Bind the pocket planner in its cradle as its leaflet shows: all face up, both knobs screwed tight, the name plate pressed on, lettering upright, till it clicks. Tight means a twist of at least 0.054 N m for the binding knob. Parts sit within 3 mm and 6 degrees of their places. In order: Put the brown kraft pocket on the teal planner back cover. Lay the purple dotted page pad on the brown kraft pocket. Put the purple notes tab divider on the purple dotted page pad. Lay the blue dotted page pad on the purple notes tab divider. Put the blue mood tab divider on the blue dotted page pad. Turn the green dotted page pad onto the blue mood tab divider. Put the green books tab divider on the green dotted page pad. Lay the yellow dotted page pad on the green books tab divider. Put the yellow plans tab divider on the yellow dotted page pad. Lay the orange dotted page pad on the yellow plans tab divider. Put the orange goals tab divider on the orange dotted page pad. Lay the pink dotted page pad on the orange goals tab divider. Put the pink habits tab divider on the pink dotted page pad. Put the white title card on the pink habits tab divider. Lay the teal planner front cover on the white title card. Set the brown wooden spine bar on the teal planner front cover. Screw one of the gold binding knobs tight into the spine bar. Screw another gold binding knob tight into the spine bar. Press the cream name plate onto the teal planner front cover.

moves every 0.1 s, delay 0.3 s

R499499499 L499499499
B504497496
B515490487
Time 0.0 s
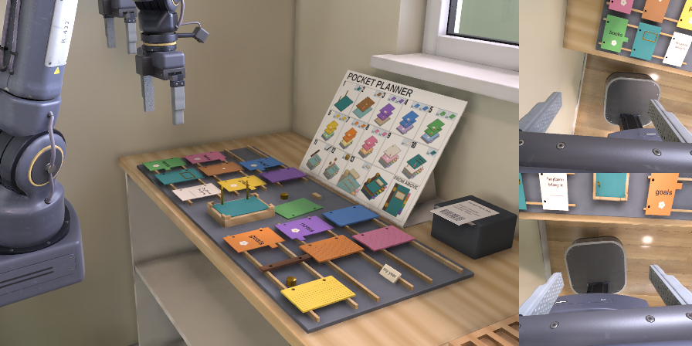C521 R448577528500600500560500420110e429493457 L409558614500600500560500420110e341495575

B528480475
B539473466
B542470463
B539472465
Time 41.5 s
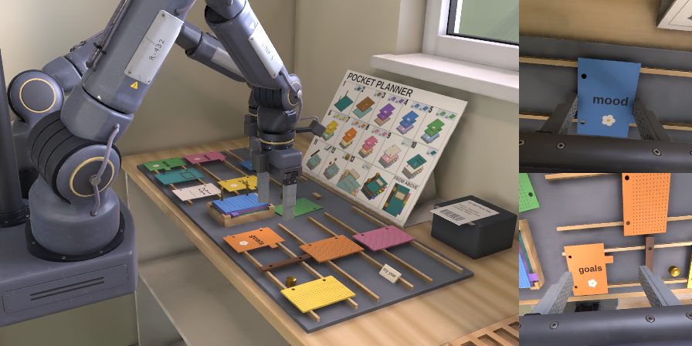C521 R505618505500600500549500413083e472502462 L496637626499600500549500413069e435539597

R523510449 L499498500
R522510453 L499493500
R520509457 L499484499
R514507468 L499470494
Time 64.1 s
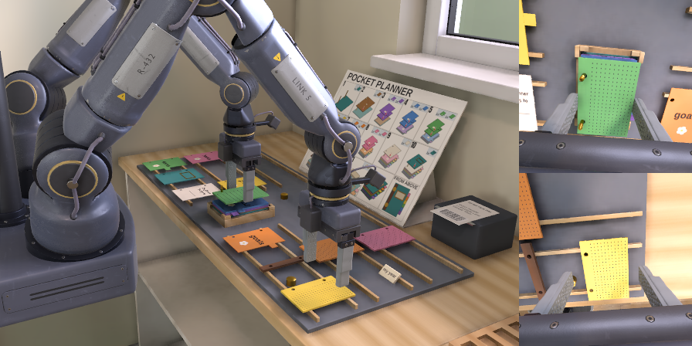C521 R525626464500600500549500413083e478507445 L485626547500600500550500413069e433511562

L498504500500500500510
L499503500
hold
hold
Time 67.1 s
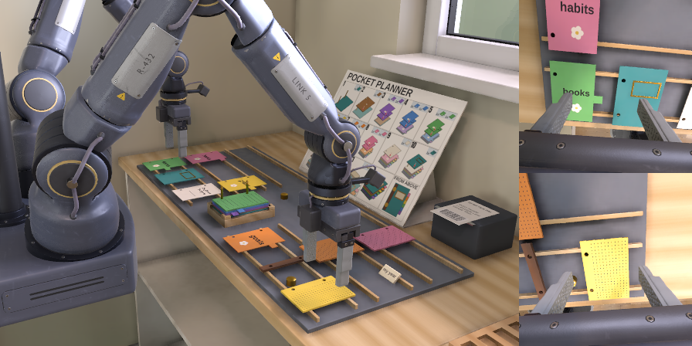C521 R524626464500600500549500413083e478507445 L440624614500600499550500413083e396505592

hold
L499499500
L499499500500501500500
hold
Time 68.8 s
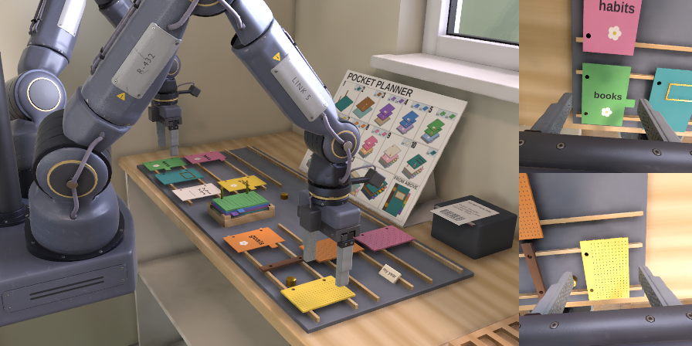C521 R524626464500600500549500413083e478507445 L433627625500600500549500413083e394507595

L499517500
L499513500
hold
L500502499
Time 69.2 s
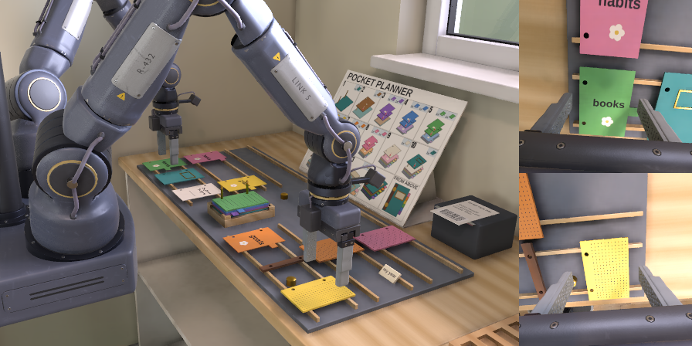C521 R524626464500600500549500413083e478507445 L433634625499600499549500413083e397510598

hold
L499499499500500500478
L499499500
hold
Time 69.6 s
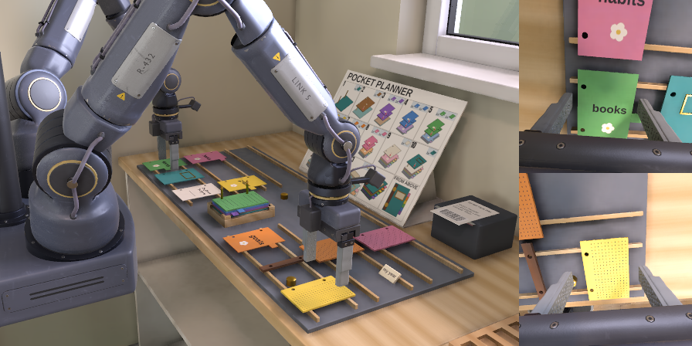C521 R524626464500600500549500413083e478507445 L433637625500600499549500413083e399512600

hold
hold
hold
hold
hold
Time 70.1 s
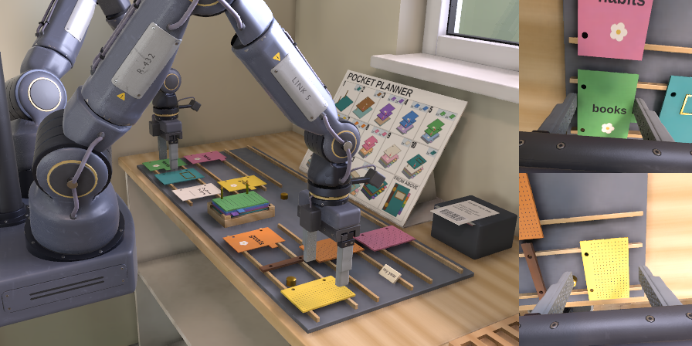C521 R524626464500600500549500413083e478507445 L433637625499600499549500413069e399513600

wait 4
L500495500
L500489500
L501477497
L504464492
L511459483
L519465471
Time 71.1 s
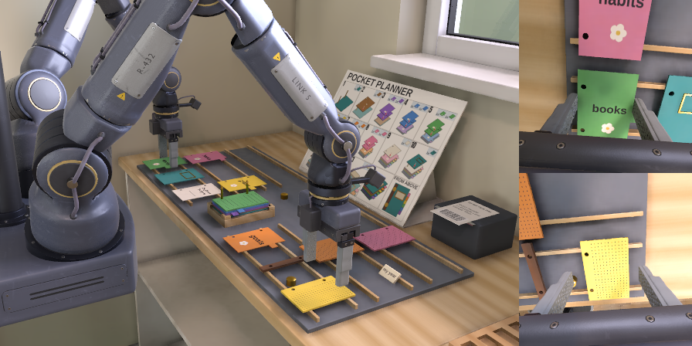C521 R524626464500600500549500413083e478507445 L433635626500600500549500413069e398512599

L526477461500500500500
L530489457
L532496454
L533499453
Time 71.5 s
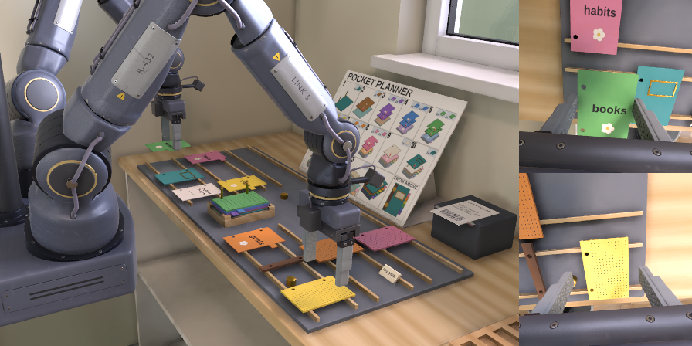C521 R524626464500600500549500413083e478507445 L438620619500600500549500413069e393504591

L533500452
L533500452
L533499452e525504488
L533499453
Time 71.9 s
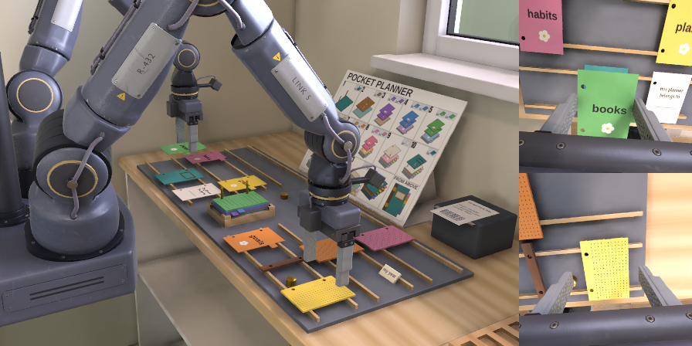C521 R524626464500600500549500413083e478507445 L449618603500600500549500413069e400502585

L534499452
L533500452
L533500452
L533500453
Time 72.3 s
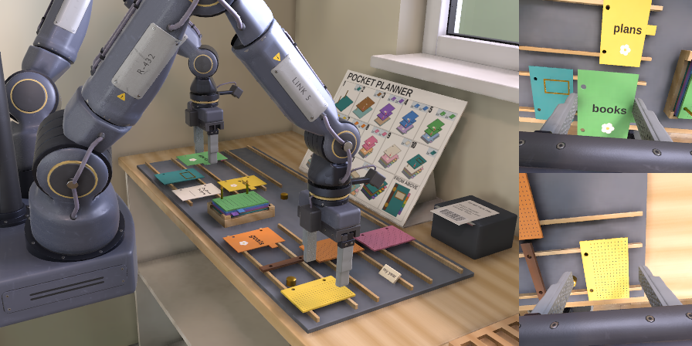C521 R524626464500600500549500413083e478507445 L463618583499600500549500413069e410503579

L531500456
L527500461
L518503473
L510508485
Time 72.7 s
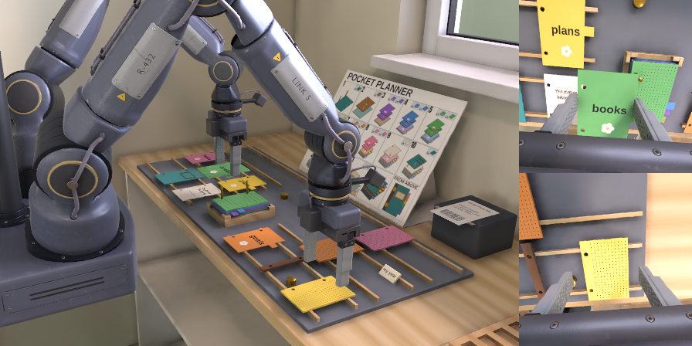C521 R525626464500600500549500413083e478507445 L479618561499600500549500413069e422506570

L503509495
L500505499
hold
hold
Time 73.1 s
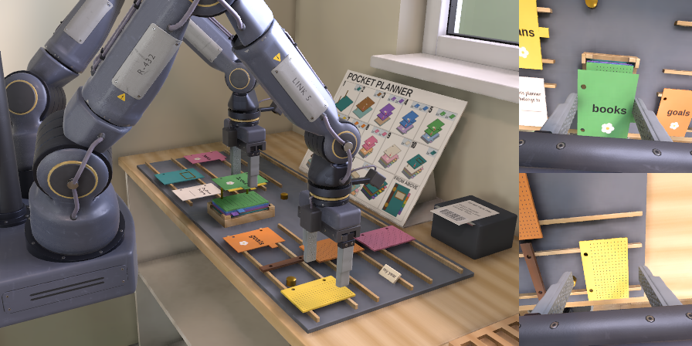C521 R525627464500600500549500413083e478507445 L487619549499600500549500413069e430510563

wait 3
L498499501
hold
hold
L499500501
hold
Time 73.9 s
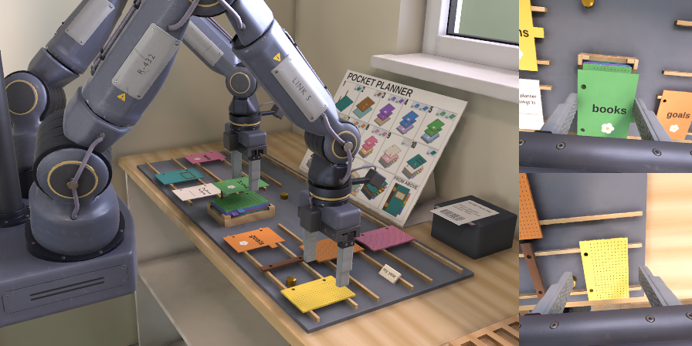C521 R525626464500600500549500413083e478507445 L488621548500600500549500413069e431510563

hold
L499502500
L498504500
L498504500
L499504500
L499504500
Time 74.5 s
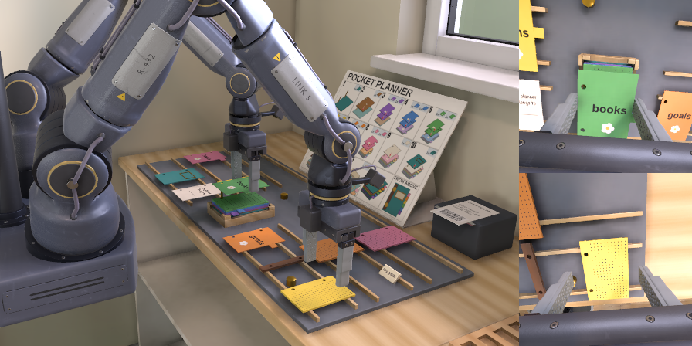C521 R525626464500600500549500413083e478507445 L488621549500600500549500413069e431510563

L499505500
L499505500
L499505500
L499505501
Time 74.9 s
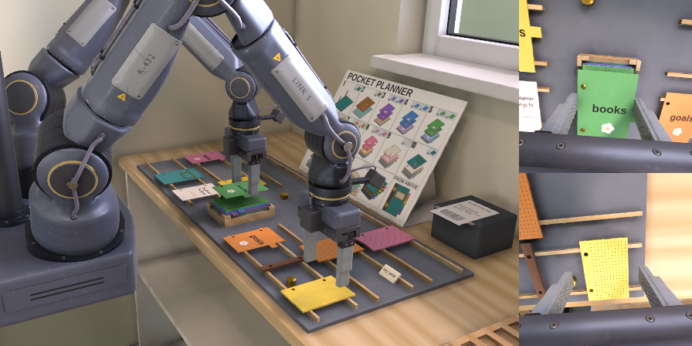C521 R525626464500600500549500413083e478507445 L488624549500600500549500413069e432511563

L499505501
L499506500
L499505500
L498505500
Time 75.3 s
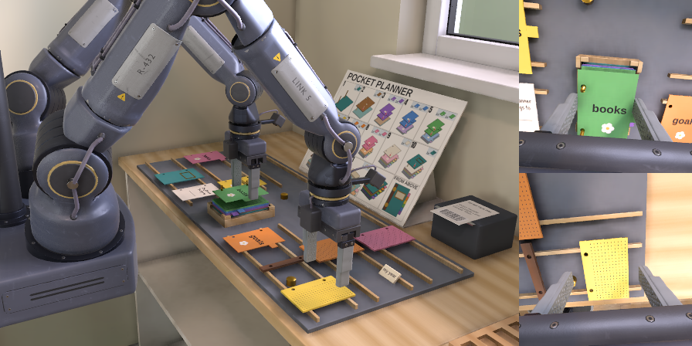C521 R525626464500600500549500413083e478507445 L488626549500600500549500413069e433512563

L498505500500500500514
L499505500500500500510
L500503501
hold
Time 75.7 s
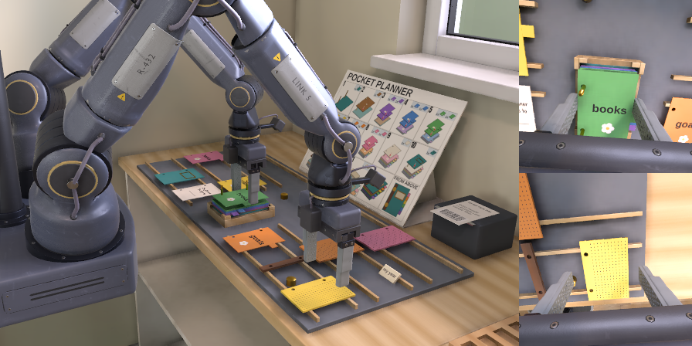C521 R525626464500600500549500413083e478507445 L488628549500600500549500413069e435513563

L499500500
hold
hold
hold
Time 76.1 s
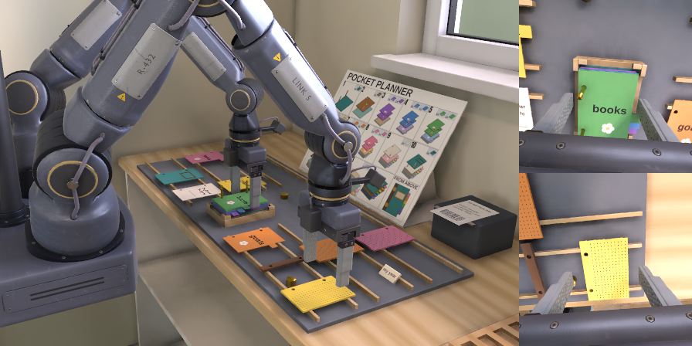C521 R525626464500600500549500413083e478507445 L488630549500600500549500413081e436514563

hold
R499504500 L499493501
R498510499 L498485501
R498517499 L498474503
R498519500 L497468507500500500504
R499517500 L494474520
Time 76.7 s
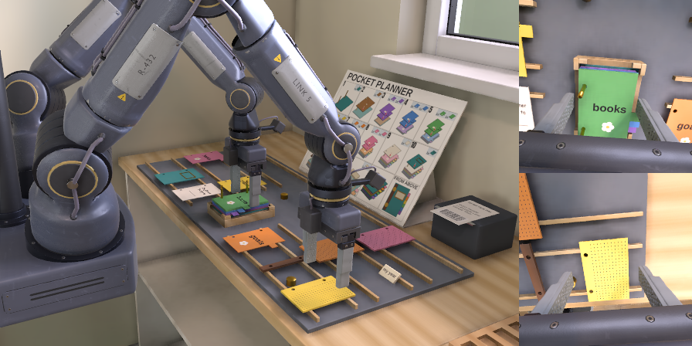C521 R525628464500600500549500413083e479507445 L488628549500600500549500413079e435514563

R499513500500500500478 L489484533
R499507500 L485494546
L484497553
L483499556
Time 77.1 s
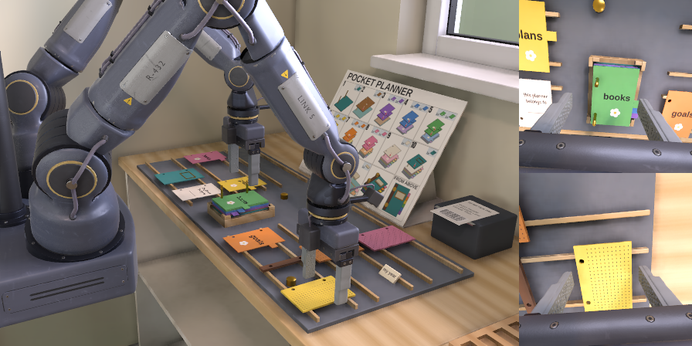C521 R524635464500600500549500413083e483511447 L486618554500600500549500413083e429509565

L483499555
L482500556
L483500555
L485499551
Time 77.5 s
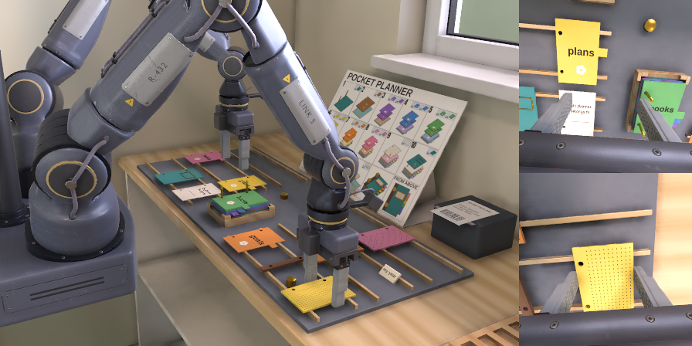C521 R524637464500600500549500413069e484512447 L480617575500600499549500413083e421507575

L485499547
L489499534
L493499521
L497499509
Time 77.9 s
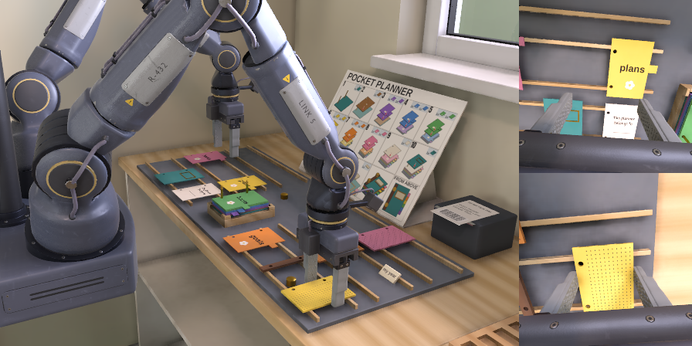C521 R524636464500600500549500413069e484512447 L474617597500600499549500413083e415508584

R499498500
R499492500
R499484501
R497471505
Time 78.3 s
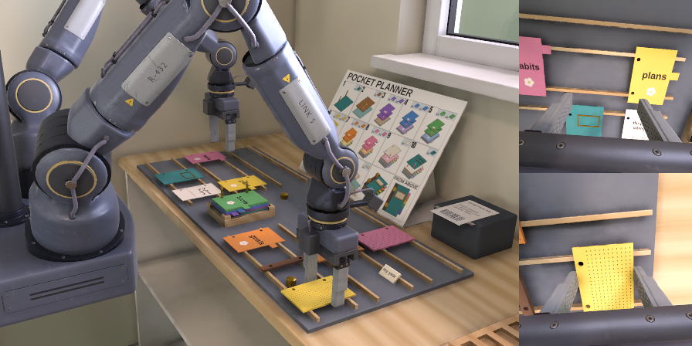C521 R524636464500600500549500413069e484512447 L471617605500600500549500413083e413509588

R494461511
R489461523
R484470535
R480481546
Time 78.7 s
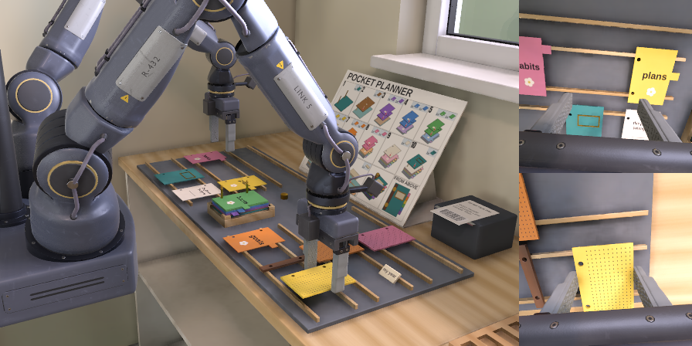C521 R524628465500600500549500413069e480509446 L471617605499600500549500413083e413509588

R478493549
R477498551
R477499553 L499499500
R477499552
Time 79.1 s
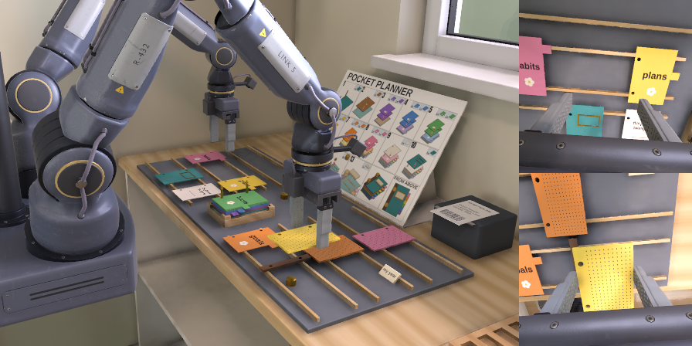C521 R517617480500600499549499413069e472502449 L471617605499600500549500413083e413509588

R476500552
R477500552
R477499552
R477499552
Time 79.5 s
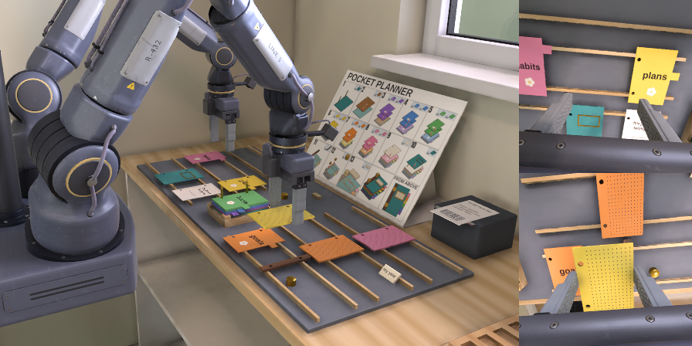C521 R509617500500600499549499413069e472502460 L471617605500600500549500413083e413509588

R476499553
R477500552
R477500551
R480500545
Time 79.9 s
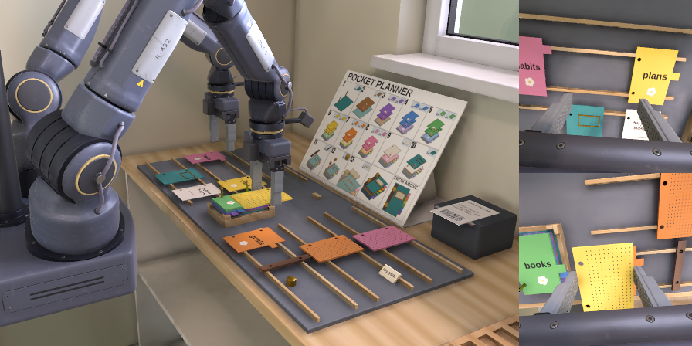C521 R499617524500600499549499413069e472503473 L471617605500600500549500413083e413509588

R483501536
R489506523
R495510510
R499507502
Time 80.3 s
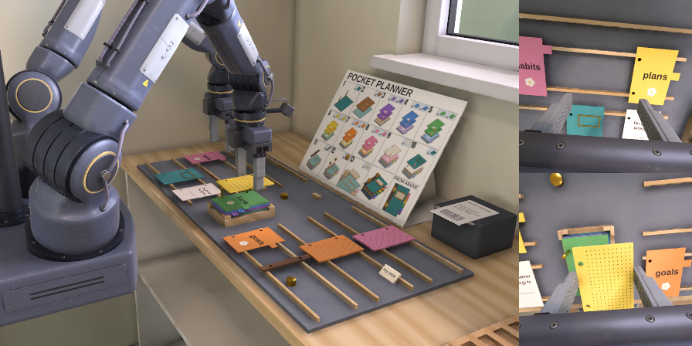C521 R490618544500600499549499413069e469507487 L471617605500600500549500413083e412509588

hold
hold
hold
hold
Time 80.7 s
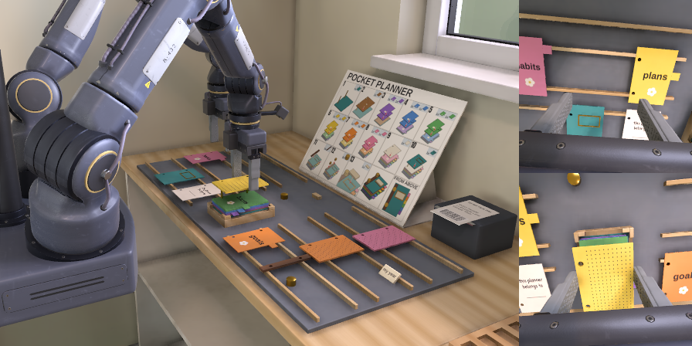C521 R488620549500600500549500413069e469510493 L471617605500600500549500413083e412509588

hold
L500499498
hold
R499500499
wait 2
R500500499
R500502499
R500503499
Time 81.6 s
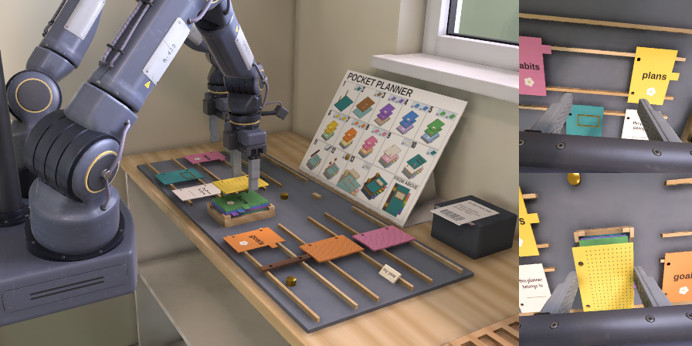C521 R488621549500600500549500413069e469510493 L471617605500600500549500413083e413509587

R499503499
R499504499
R499504499
R500504499
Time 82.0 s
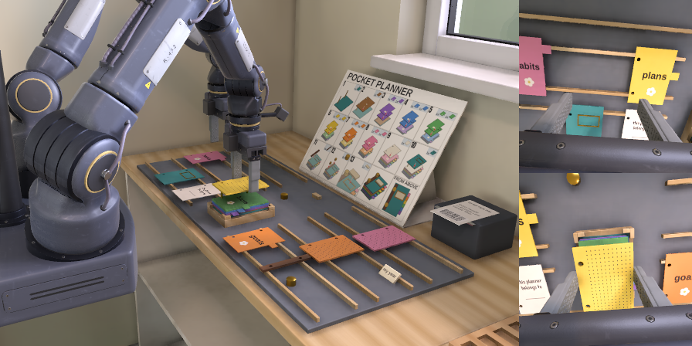C521 R488622549500600500549500413069e469510493 L471617605500600500549500413083e413509587

R500504499
R500505499
R499505499
R499505499
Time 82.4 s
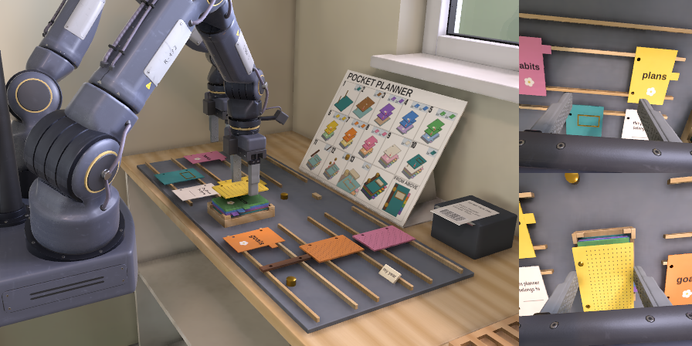C521 R488624549500600500549500413069e469511494 L471617605500600500549500413083e413509587

R499505499
R500505499
R500505499
R500505499500500500514
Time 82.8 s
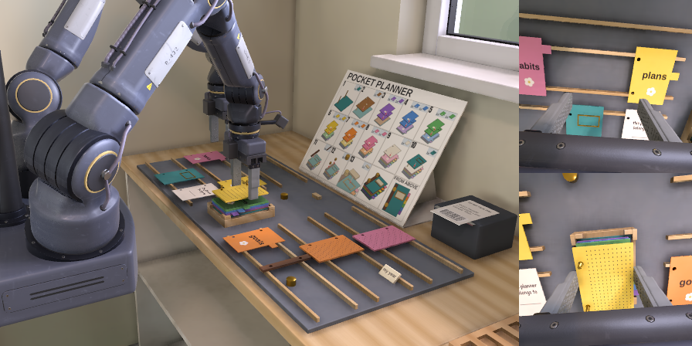C521 R488626549500600500549500413069e470512495 L471617605500600500549500413083e413509588

R499505499500500500510
R499504499
hold
hold
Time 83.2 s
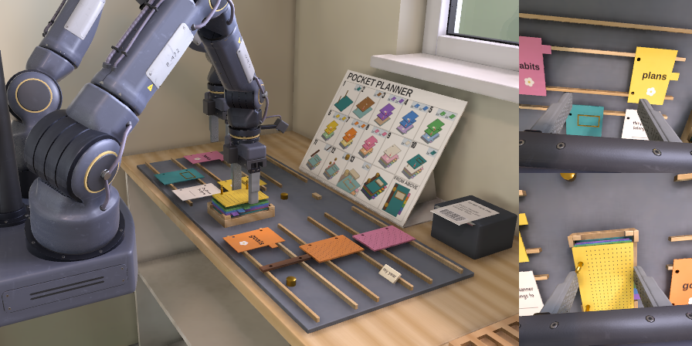C521 R488628549500600500549500413069e471513497 L471617605500600500549500413083e413509588

hold
R500499500
hold
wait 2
R499492499 L502502495
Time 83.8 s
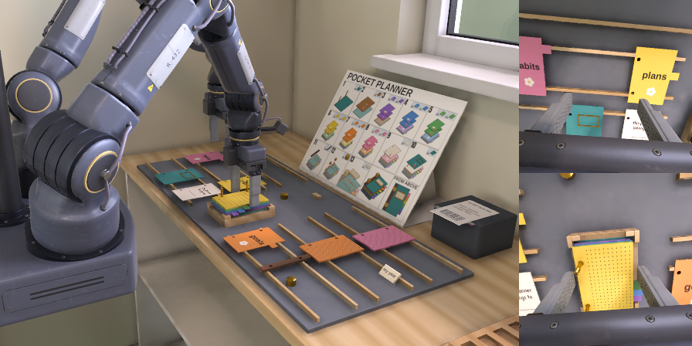C521 R488629549500600500549500413079e471514497 L471617605500600500549500413083e413509588

R500484498500500500504 L505505489
R502474496 L511510479
R507469491 L515515471
R516476479 L517517468
R526488467 L516516469e521510493
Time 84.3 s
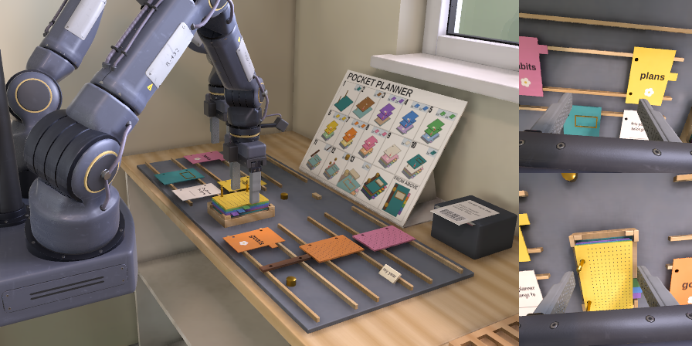C521 R488627549500600500549500413079e470512496 L472617604500600500549500413083e414510587

R534497459 L513512476
R538500456 L509508484
R538504455 L504503493
R538507455
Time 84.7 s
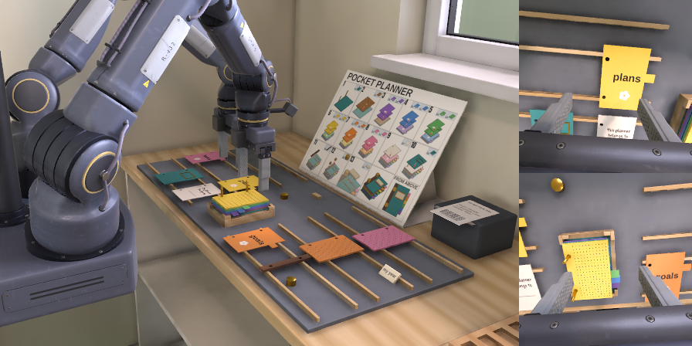C521 R494617541500600500549500413083e471507486 L479624592499600500549500413083e422513584

R536510456
R537513456
R534514459 L499499499
R531514464e518513481
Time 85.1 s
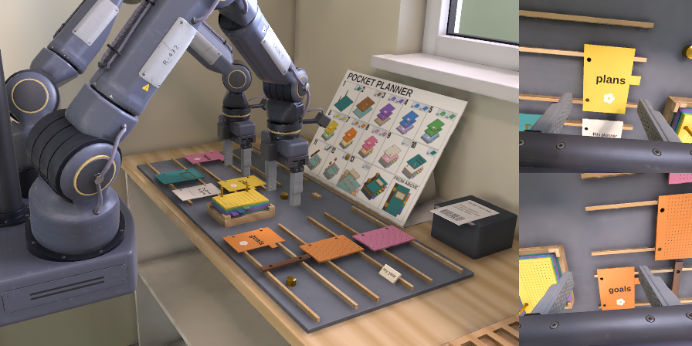C521 R510619523500600500550500413083e477508475 L482627588500600500549500413083e425514582

R522510473e514511485
R515506482e509507491
R506502492e504503498
hold
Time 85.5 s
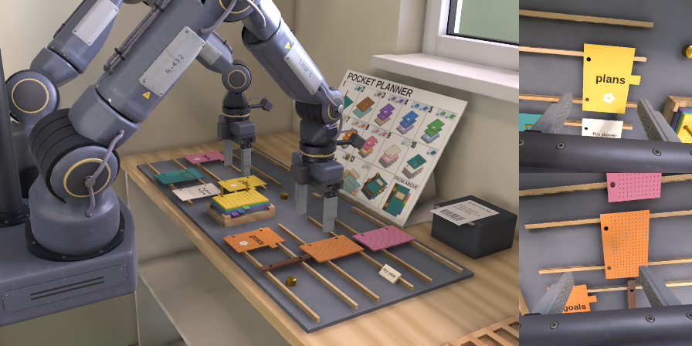C521 R525625506500600500549500413083e484512467 L482627587500600500549500413083e425514582

L499500500
hold
hold
hold
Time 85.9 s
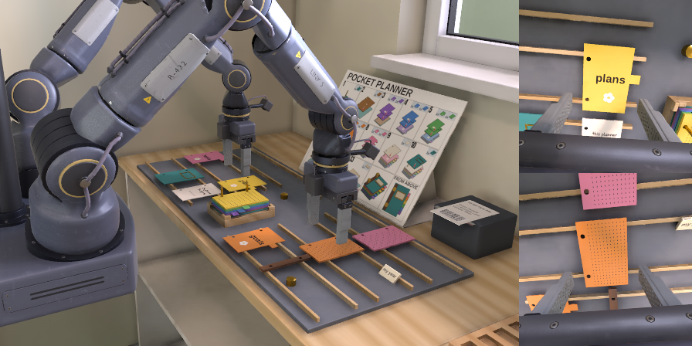C521 R529627501500600500549500413083e486513464 L481627587500600500549500413083e425514582

L499505500
L499511499
L499516499
L500518500
L499517500
L499513500
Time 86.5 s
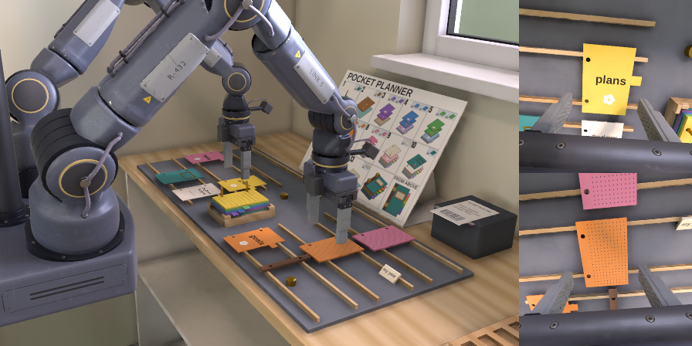C521 R529627501500600500549500413083e486513464 L481629587499600500549500413083e426515583

L499507500
hold
hold
L499499499500499500478
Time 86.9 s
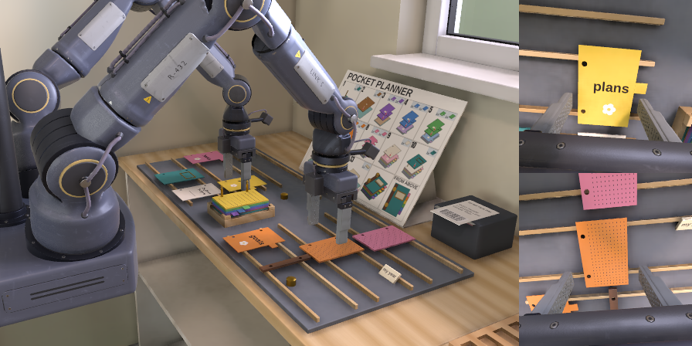C521 R529627501500600500549500413083e486513464 L481636587499600500549500413083e429519583

hold
hold
hold
hold
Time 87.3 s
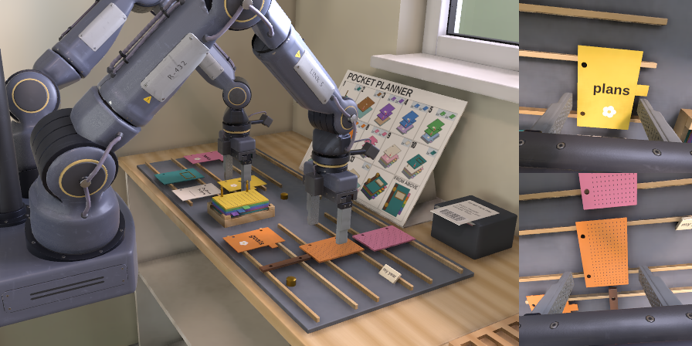C521 R529627501500600500549500413083e486513464 L482637587499600500550500413083e430519583

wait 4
L499500500500500499490
L499499500
L499493500
L499485499
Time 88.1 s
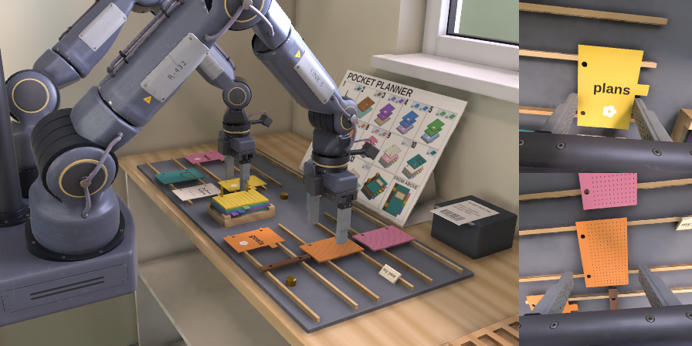C521 R529627501500600500549500413083e486513464 L482637587499600500550500413069e430519583

L500472495
L500463489
L500462476
L500468463
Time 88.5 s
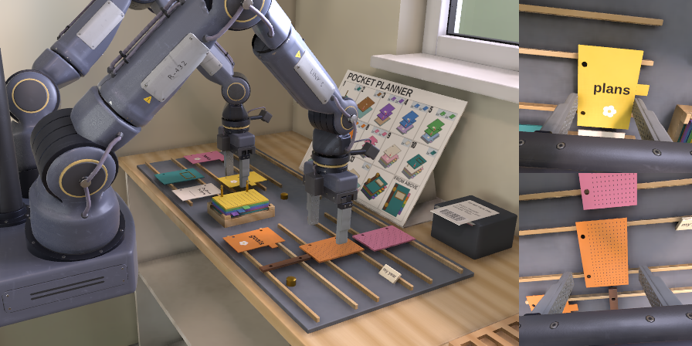C521 R529627501500600499549500413083e486513464 L481633587500600500550500413069e428517583

L500480452
L500491449
L500498445
L501499445
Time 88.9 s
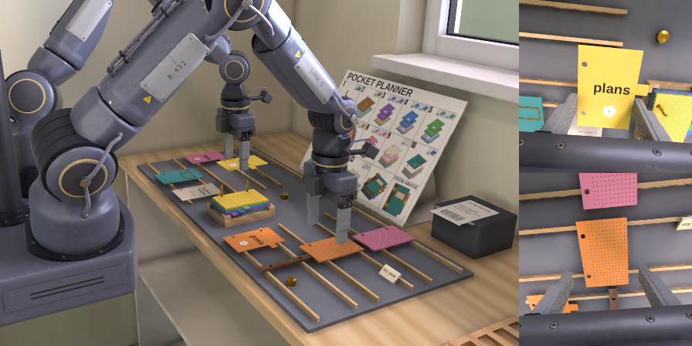C521 R529627501500600499549500413083e486513464 L482620578500600500550500413069e422509577

L500501453
L500502462500500500500
L499507476
L500509488
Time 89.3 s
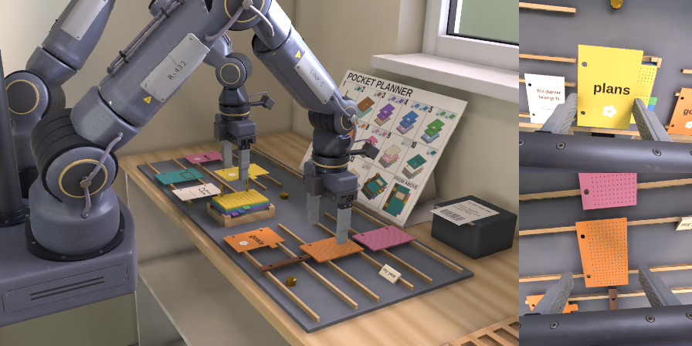C521 R529627501500600500549500413083e486513464 L482618554500600500550500413069e425506567

L499507497
hold
hold
hold
